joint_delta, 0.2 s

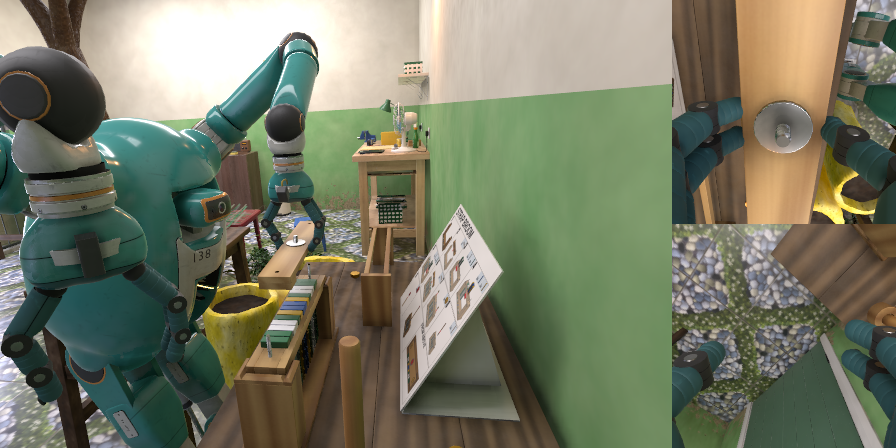R joints 80 123 -64 120 113 -84 -28, 311 -462 292, -1 0 -100, 68 74 0, 84, tips 0 -51 145, 12 50 147, -12 50 147. L joints 143 38 -110 115 -57 56 -89, 342 -9 253, 0 1 -100, -100 -7 0, 49, tips 0 33 145, 12 -33 146, -12 -33 146. Torso joints 456. Base. Camera 589 -726 504, -21 94 -28, 98 20 -6

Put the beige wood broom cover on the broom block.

R499499499500499501500501t500500500i500500500m500501500 L485438527420517521489485t500470489i500525493m500525493 T501
